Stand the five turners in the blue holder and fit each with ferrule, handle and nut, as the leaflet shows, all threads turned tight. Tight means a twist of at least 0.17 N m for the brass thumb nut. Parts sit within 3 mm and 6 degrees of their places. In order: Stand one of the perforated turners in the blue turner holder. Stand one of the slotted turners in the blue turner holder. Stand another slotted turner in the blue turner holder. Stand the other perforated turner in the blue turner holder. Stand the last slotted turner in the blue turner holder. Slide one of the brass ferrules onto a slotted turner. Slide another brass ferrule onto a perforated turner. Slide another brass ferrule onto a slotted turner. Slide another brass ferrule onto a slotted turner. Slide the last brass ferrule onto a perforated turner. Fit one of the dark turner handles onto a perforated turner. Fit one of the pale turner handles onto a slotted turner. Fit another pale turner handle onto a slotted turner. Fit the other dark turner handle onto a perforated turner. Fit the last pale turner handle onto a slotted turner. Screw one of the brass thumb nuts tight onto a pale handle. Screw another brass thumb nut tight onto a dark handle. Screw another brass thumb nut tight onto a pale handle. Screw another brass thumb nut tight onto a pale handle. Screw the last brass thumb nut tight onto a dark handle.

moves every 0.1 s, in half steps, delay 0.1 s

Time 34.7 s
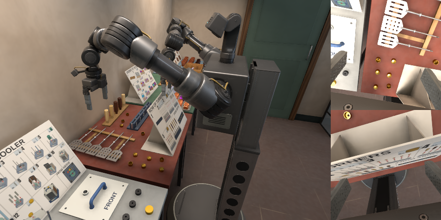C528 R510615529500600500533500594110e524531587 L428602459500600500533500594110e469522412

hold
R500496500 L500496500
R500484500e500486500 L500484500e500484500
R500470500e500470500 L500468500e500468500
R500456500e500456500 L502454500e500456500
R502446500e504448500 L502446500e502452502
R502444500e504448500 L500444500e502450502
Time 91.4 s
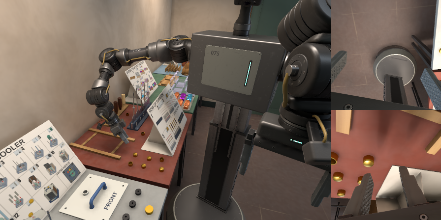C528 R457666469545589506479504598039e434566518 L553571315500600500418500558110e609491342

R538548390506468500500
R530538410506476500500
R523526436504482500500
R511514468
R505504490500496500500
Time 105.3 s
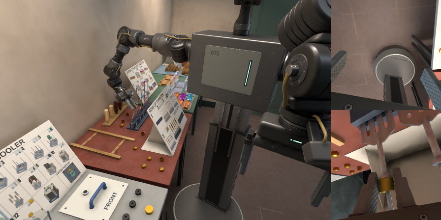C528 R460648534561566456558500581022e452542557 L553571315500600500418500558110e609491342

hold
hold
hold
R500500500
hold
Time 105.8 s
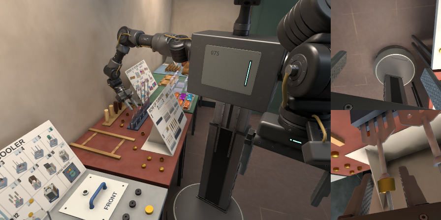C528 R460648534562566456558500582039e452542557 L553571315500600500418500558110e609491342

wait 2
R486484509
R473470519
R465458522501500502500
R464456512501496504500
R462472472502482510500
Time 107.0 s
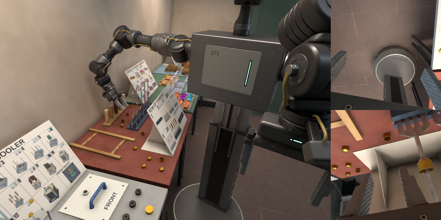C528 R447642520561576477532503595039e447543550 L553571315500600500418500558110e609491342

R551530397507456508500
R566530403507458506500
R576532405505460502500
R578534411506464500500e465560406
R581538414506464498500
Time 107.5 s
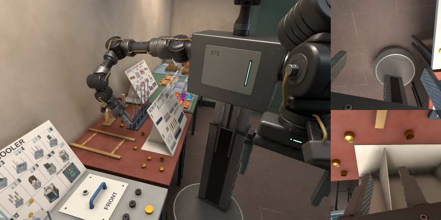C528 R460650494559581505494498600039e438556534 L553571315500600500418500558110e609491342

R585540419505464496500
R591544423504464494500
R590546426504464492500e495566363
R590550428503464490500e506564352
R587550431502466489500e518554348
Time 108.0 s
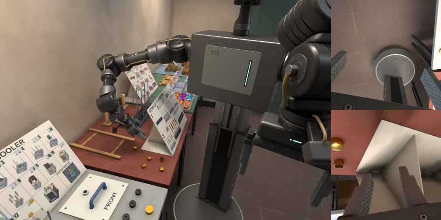C528 R482661473557578527463495593039e433574504 L553571315500600500418500558110e609491342

R587552435502466489500e531556356
R580548440501470487500e542554369
R568540453502476489500
R549530466501482491500
R526516484
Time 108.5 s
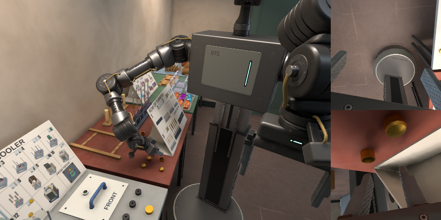C528 R502673458555571544439498579039e441587470 L553571315500600500418500558110e609491342

R509506495499496498500
hold
hold
hold
R500512500
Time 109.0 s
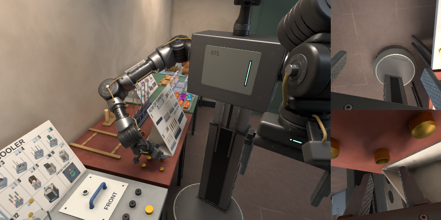C528 R505676455554569547435500576039e444590465 L553571315500600500418500558110e609491342

R500524500
R501532502
R500530500
R500520500
hold
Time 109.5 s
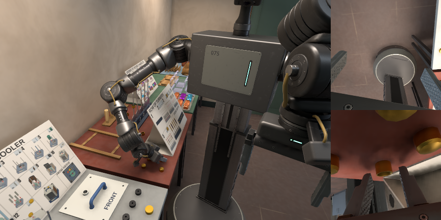C528 R505681456555569547435500576039e446593464 L553571315500600500418500558110e609491342

hold
R500498500500500500461
hold
hold
hold
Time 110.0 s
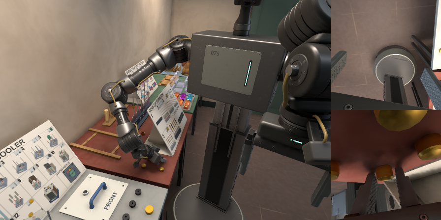C528 R505682456555569547435500576023e447593464 L553571315500600500418500558110e609491342

hold
hold
R496476501499502503500
R486452509499504503500
R459434528500512506500
R433430549501522508500
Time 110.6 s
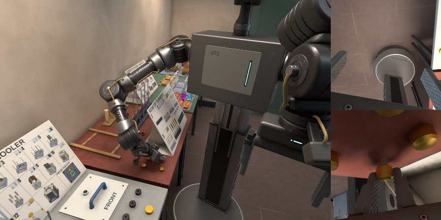C528 R504677456554571546436499577022e444591466 L553571315500600500418500558110e609491342

R416430561502530510500
R409432571500532511500e453418631
R408438573500532511500
R410440574500532511500
R412442578497532510500
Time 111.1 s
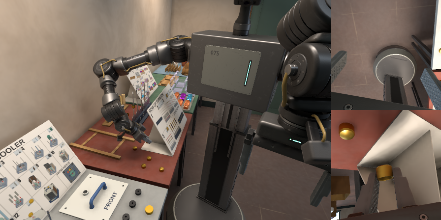C528 R484661471557576532456495590022e432572496 L553571315500600500418500558110e609491342

R413446582495532508500
R418448589494532507500
R424450593491532505500
R430452597491534504500
R437452600490534502500
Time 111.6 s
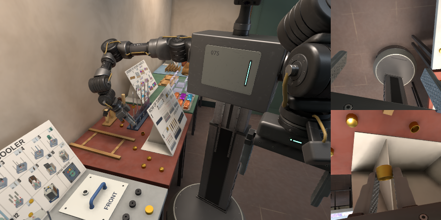C528 R463647492558581512484497599022e436554531 L553571315500600500418500558110e609491342

R446450606489534500500
R457450608489534498500
R474448612492536495500
R487444614495536491500e551436556
R502440614496538489500e544426537
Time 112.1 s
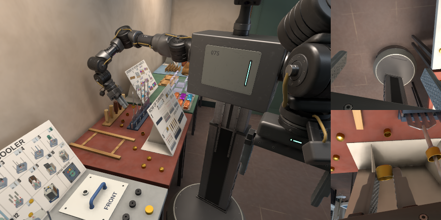C528 R450634519558580486515506599022e451541555 L553571315500600500418500558110e609491342

R516438611499536485500e532420518
R530438608501536485500e530430512
R538440601503532484500
R537452580503526484500
R527466556504518488500
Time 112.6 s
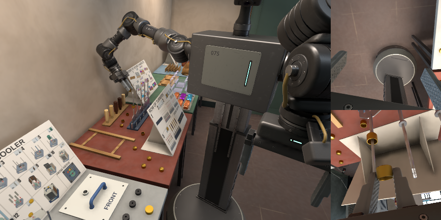C528 R455619547560573466545504589022e461523562 L553571315500600500418500558110e609491342

R516482530
R506494511501502497500
R502500499499500498500
hold
R500500500
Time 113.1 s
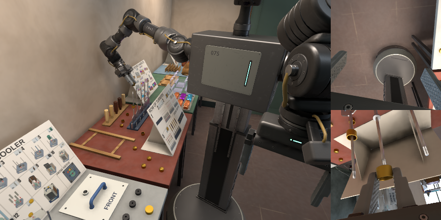C528 R458614554561570462553500585022e461520561 L553571315500600500418500558110e609491342

hold
R509500495e505492502
R522502485
R529504481
R524504485
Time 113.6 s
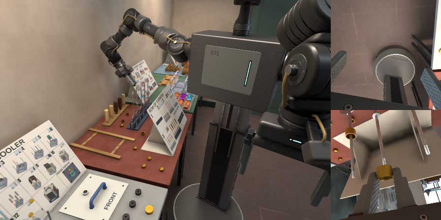C528 R460614553561569462553500585022e463519562 L553571315500600500418500558110e609491342

R514506491
R503506497
R499510498
R498514501
R500512500
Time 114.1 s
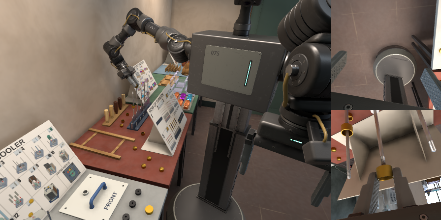C528 R463616551561570462553500585022e465520565 L553571315500600500418500558110e609491342

hold
hold
hold
hold
R500512500
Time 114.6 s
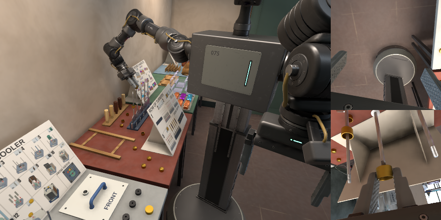C528 R463618551561570462553500585022e465521565 L553571315500600500418500558110e609491342

R503528501
R504550499
R504566499
R504578499
R504582499
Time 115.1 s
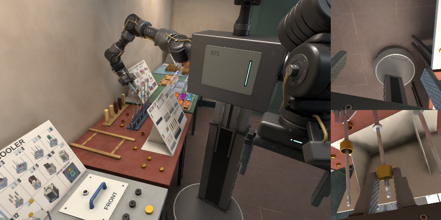C528 R464629551561569462553500585022e463527564 L553571315500600500418500558110e609491342

R504570499
R502552499
R502534499
R502522499
R502512499
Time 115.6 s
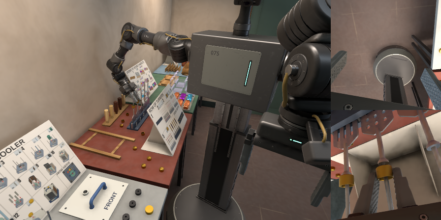C528 R464643550561569462553500585022e458537562 L553571315500600500418500558110e609491342

R500504500
hold
hold
R500500500500500500517
hold
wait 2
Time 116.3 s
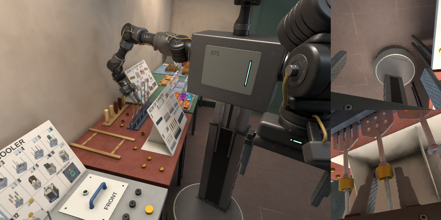C528 R465644551561570462553500585034e457538562 L553571315500600500418500558110e609491342

hold
hold
R486482509
R471464515
R462452508499494503500
R458456486498486507500
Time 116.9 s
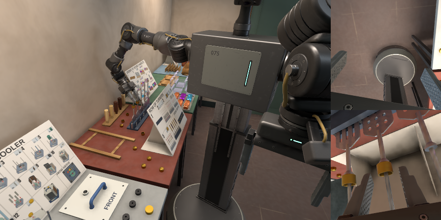C528 R462641552561570462553500585039e457537561 L553571315500600500418500558110e609491342

R448484447497472514500
R441516411493458522500
R449542387494446524500
R470554385498442524500
R509564394502444523500
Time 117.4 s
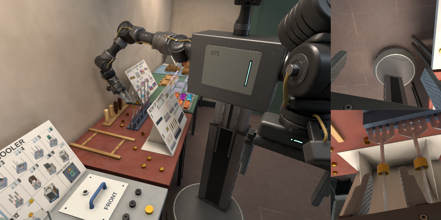C528 R449639537559577476527509596039e452537556 L553571315500600500418500558110e609491342

R545570408504446522500
R573578432505450519500
R584586451506454515500
R588596471507458512500
R581596482508462510500
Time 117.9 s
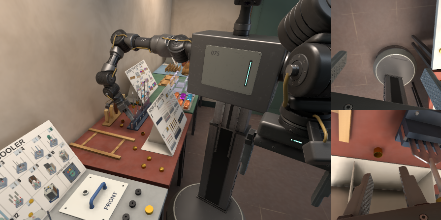C528 R460658517550587505480506598039e444548546 L553571315500600500418500558110e609491342

R564578493507470506500
R548558497503478503500
R526530501
R511512502501496502500
hold
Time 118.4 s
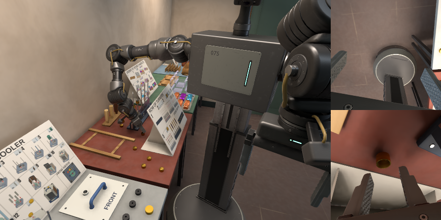C528 R475676514543588520457500590039e440564535 L553571315500600500418500558110e609491342

hold
hold
hold
R499512498
R499524498
R500530500
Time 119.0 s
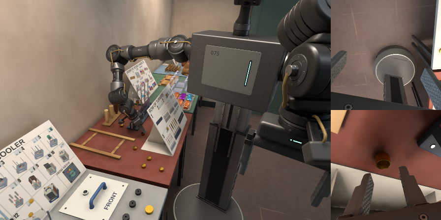C528 R475677514542589520457500590039e440564534 L553571315500600500418500558110e609491342

R498528501e496514482
R500520500
hold
hold
R500498500500500500461
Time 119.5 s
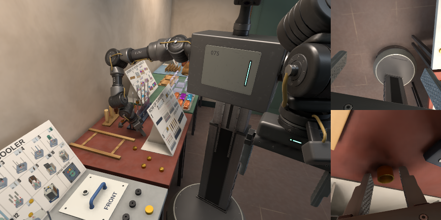C528 R475683514542588520457500590039e439568531 L553571315500600500418500558110e609491342

hold
hold
hold
hold
hold
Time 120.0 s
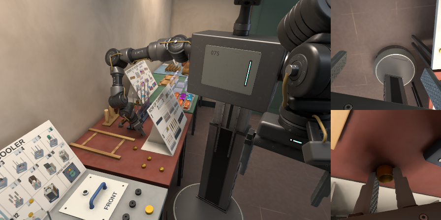C528 R475682514542588520457500590022e439568531 L553571315500600500418500558110e609491342

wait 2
R500474500
R500444500500502500500
R500408500501508502500
R502386499501514502500
R502370499499520503500
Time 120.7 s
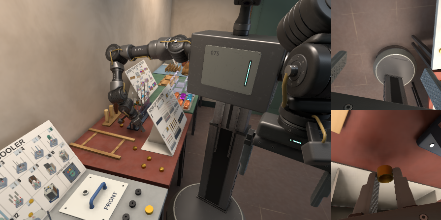C528 R475673514542589519459499591022e440561536 L553571315500600500418500558110e609491342

R503366501498526501500
R502364506498528501500
R499368515500528500500
R496372536500528500500e584416582
R491380555500530500500e599412580
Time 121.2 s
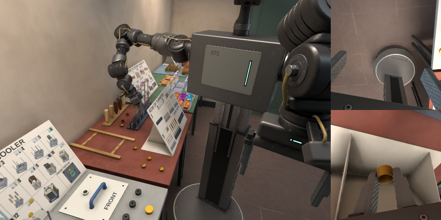C528 R475640515542590510478500598022e451538555 L553571315500600500418500558110e609491342

R488394575499530498500e603400564
R482406594499528498500e603394547
R481424608499528498500
R477438614501528497500e574416510
R475450621500528496500e552428497
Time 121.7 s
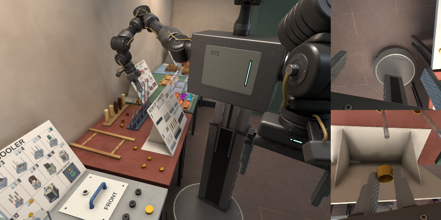C528 R471614535544590498503501600022e476514570 L553571315500600500418500558110e609491342

R474462623500526496500
R475488621501526497500
R478516611501522497500
R485542574501514497500
R491552538502506499500
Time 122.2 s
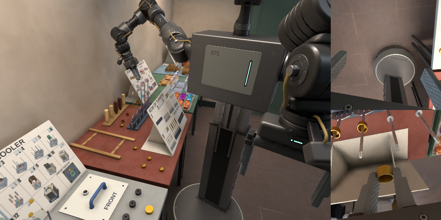C528 R465608564545589487526501596022e483505570 L553571315500600500418500558110e609491342

R497538510
hold
hold
hold
R500500500
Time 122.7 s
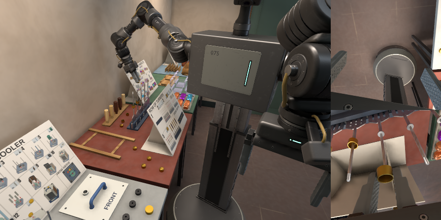C528 R464615569545588487529500596022e480510570 L553571315500600500418500558110e609491342

R506502498
R521504492
R530504489501500502500
R527504492
R516504496
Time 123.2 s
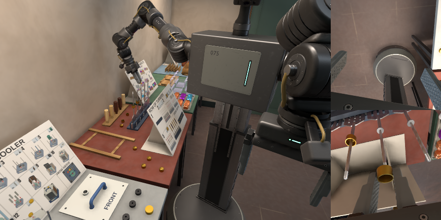C528 R467615568545589487529500596022e482509572 L553571315500600500419500558110e609491342

R506506498
R499510498
R498514501
R500512500
hold
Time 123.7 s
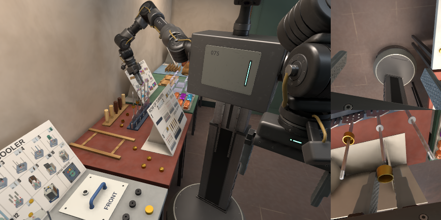C528 R469618567544589487529500596022e483510573 L553571315500600500418500558110e609491342

hold
hold
hold
R500512500
R500528500
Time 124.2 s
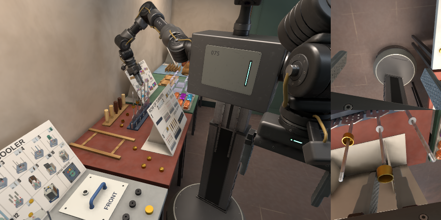C528 R469618567544589487529500596022e483511573 L553571315500600500418500558110e609491342

R500550500
R498566501
R500582500
R499582503
R500570500
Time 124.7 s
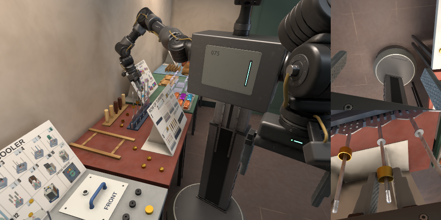C528 R469631567544589487529500596022e478520573 L553571315500600500418500558110e609491342

R500552500
R502534499
R502520499
R500510500
hold
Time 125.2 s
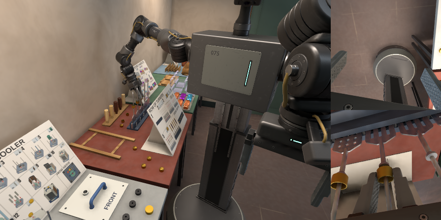C528 R469644567544589487529500596022e474529573 L553571315500600500418500558110e609491342

hold
hold
hold
R503500501500500500517
hold
R500500500
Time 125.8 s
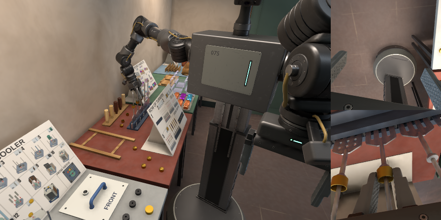C528 R469645567544589487529500596022e473529573 L553571315500600500418500558110e609491342

hold
hold
hold
hold
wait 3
R487482505
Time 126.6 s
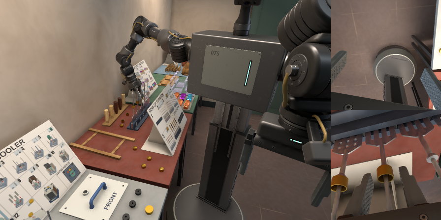C528 R469645567544589487529500596039e473529573 L553571315500600500418500558110e609491342

R471466507
R456462502499496503500
R449476489500486504500
R447506477499462509500
R445538467499438515500
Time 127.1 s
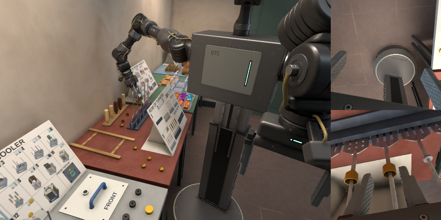C528 R461638568543590488525501597039e471526571 L553571315500600500418500558110e609491342

R443556462499424515500e449530468
R444558464500420513500e445538463
R446558465504418509500
R449560468504418505500
R455566470506418500500
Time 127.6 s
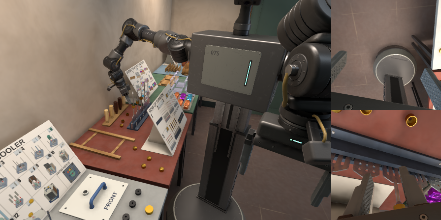C528 R447651559533594512463500593039e458534561 L553571315500600500418500558110e609491342

R459570475509420496500
R467574480512422493500
R474572488514428491500
R483566494512446491500
R490556497508466493500
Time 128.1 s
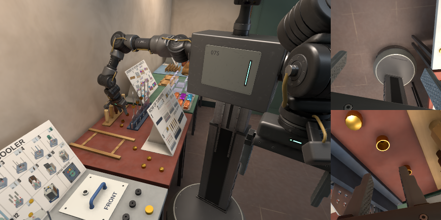C528 R438669553519591538412499548039e444550546 L553571315500600500418500558110e609491342

R498534501505484496500
R500512500502494499500
hold
hold
hold
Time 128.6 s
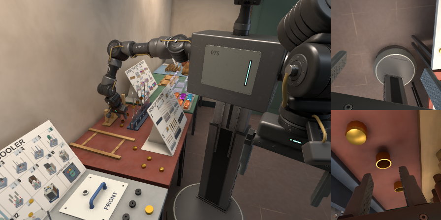C528 R436676553516588544406500533039e441558539 L553571315500600500418500558110e609491342

R500512500
R499524498
R499532498
R500528500
R500518500
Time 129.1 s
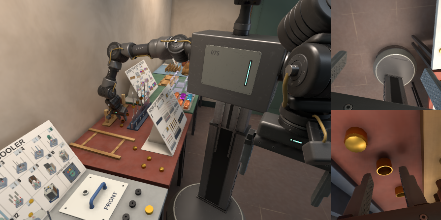C528 R436680553516588544406500533039e440561537 L553571315500600500418500558110e609491342

hold
hold
R500500500500500500461
R500500500
hold
